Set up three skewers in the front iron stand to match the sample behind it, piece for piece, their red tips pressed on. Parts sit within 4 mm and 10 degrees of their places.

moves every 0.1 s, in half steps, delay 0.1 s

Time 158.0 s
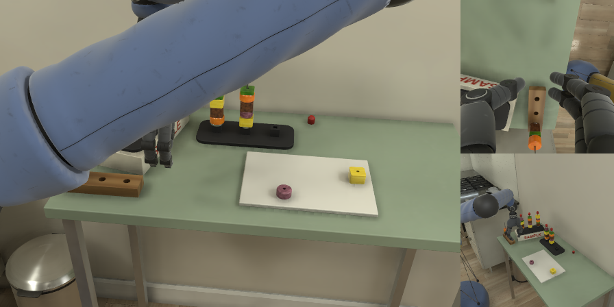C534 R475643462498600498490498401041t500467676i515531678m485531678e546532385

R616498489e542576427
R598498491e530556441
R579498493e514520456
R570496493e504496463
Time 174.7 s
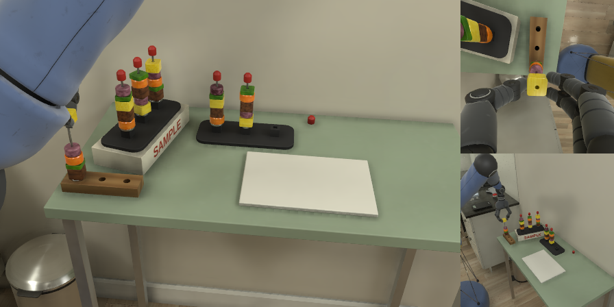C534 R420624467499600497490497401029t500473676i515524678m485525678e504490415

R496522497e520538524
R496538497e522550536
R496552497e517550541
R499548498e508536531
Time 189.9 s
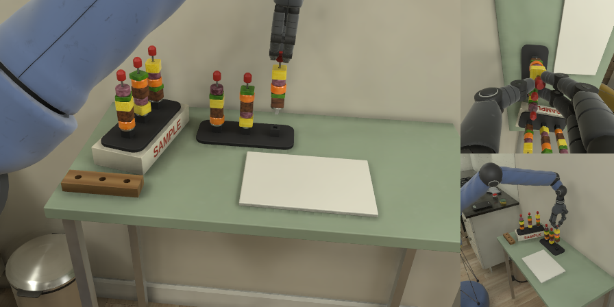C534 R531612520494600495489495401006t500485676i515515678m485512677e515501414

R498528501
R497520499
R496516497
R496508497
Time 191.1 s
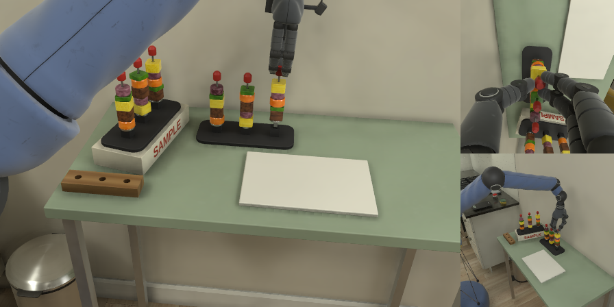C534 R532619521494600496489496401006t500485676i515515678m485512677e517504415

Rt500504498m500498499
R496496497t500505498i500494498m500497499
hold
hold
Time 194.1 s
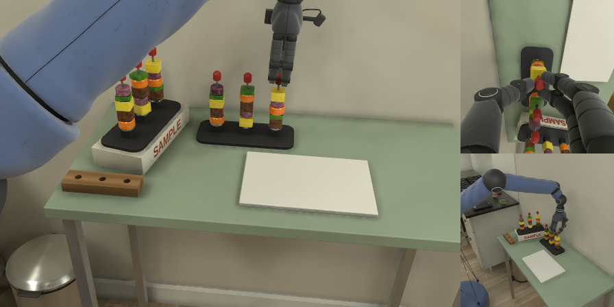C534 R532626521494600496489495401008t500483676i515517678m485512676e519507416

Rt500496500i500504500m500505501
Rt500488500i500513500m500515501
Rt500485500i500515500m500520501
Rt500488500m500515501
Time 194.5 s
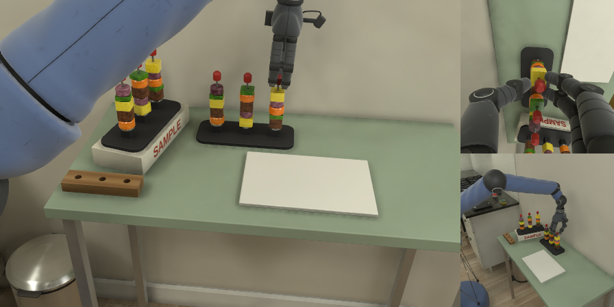C534 R532626520494600496489496401032t500472676i515528678m485526677e519507416

Rm500507501
hold
hold
R497494499
R496478497
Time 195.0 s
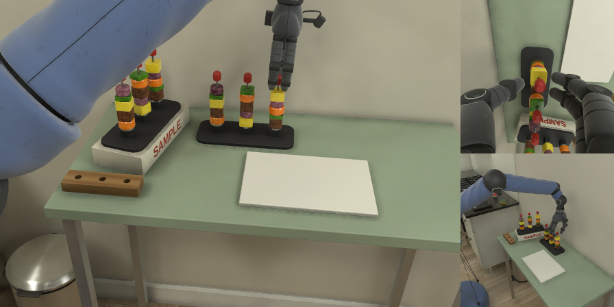C534 R532626521494600496489496401045t500466676i515533678m485533678e519507416

R498458496e494494501
R498434496501500497500e488482497
R497416490
R493406466501500497500
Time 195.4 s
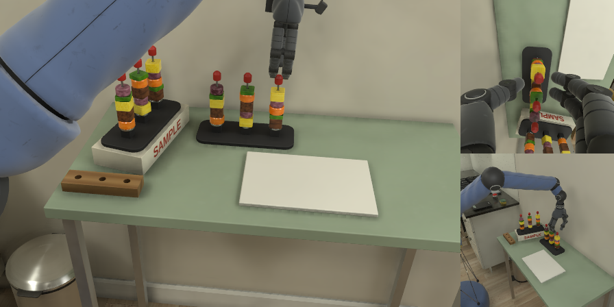C534 R532613520495600497489497401045t500466676i515533678m485533678e516501413

R489408439503500496500
R488430415503500496500
R487458400501500497500
R487478393498500496500e537500407
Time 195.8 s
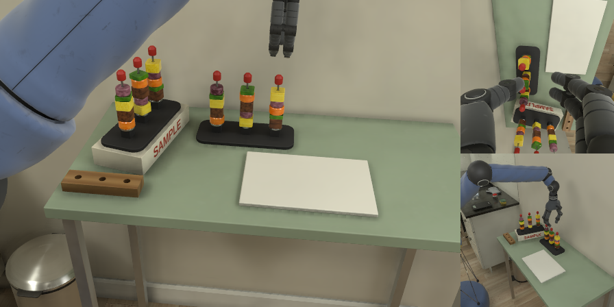C534 R530599503498600500489500401045t500466676i515533678m485533678e520493392

R485484394498500496500e537508407
R486490407e517494419
R487492426497500499500e494476441
R489492454497500499500e492482469
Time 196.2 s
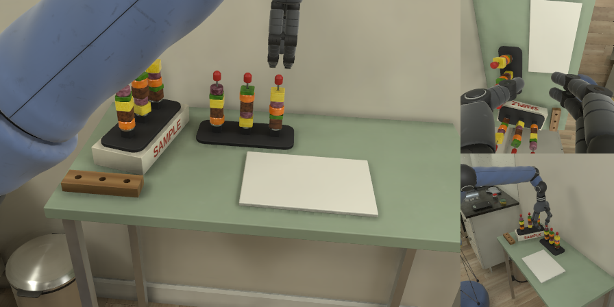C534 R527597483500600501489501401045t500466676i515533678m485533678e524491373

R495496480e498496492
R499500494
R499500498
hold
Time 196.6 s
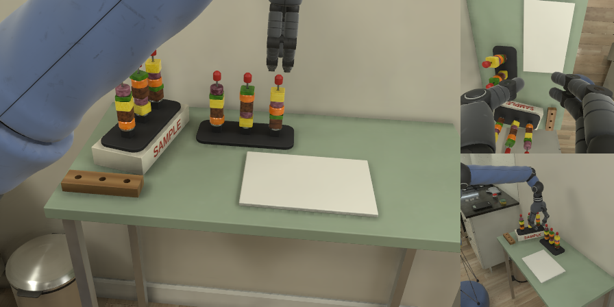C534 R527597481500600500489500401045t500466676i515533678m485533678e524490371

hold
hold
hold
hold
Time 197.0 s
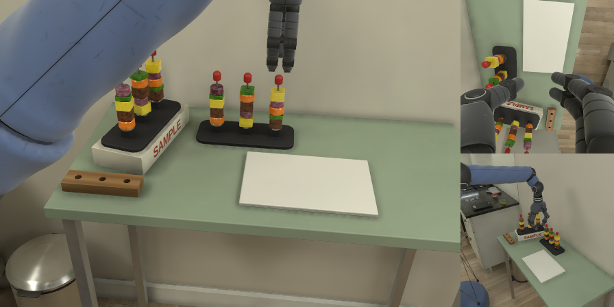C534 R527596481500600500489500401045t500466676i515533678m485533678e524490371

hold
hold
hold
hold
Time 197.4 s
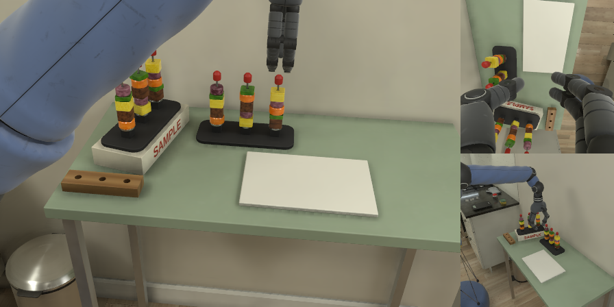C534 R527596481500600500489500401045t500466676i515533678m485533678e523490371

hold
hold
hold
hold
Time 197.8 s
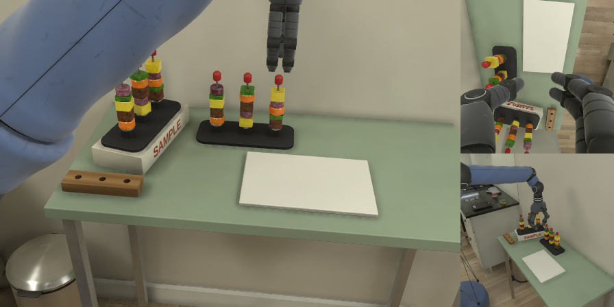C534 R527596481500600500489500401045t500466676i515533678m485533678e523490371

done
